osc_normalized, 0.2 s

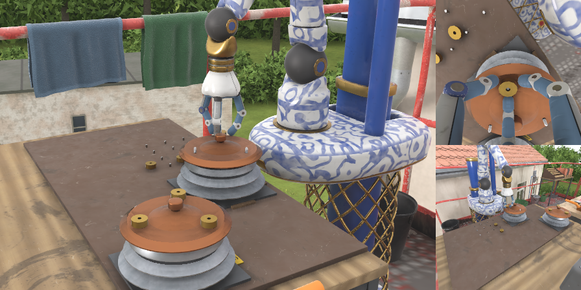R 351 56 933, 0 0 -100, -34 94 0, 34, tips 0 -25 146, 22 13 147, -21 12 147. Base. Camera 955 1092 1361, -46 -81 -36, -87 50 0

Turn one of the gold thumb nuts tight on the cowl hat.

[0.004, -0.002, -0.006, 0.002, 0.001, 0.712, 0.52, 0.000, 0.000, 0.000, 0.000, 0.000, 0.000, 0.000, 0.000, 0.000, 0.000, 0.000, 0.000]
